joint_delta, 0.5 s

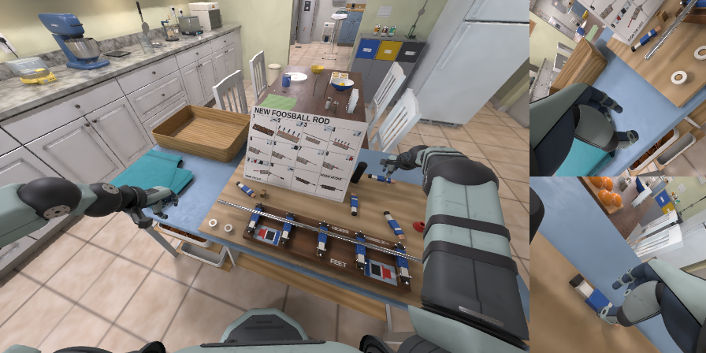R joints 109 25 -29 49 -23 -19 12, 640 -524 871, 0 0 -100, 93 -37 0, 20, tips 12 17 105, 13 63 106, 5 37 62, -8 34 55. L joints 156 71 27 128 48 3 -59, 438 286 936, -1 0 -100, -94 35 1, 21, tips 12 -16 104, 12 -63 105, 5 -37 63, -9 -34 55. Torso joints 680. Base. Camera 134 -2 1412, 68 -2 -74, -2 -100 0

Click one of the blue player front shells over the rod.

R473505511491505516499494t500506500i500495500m500500500r500500500 L500500500500500500500501t500500500i500500500m500500500r500500499 B500500500
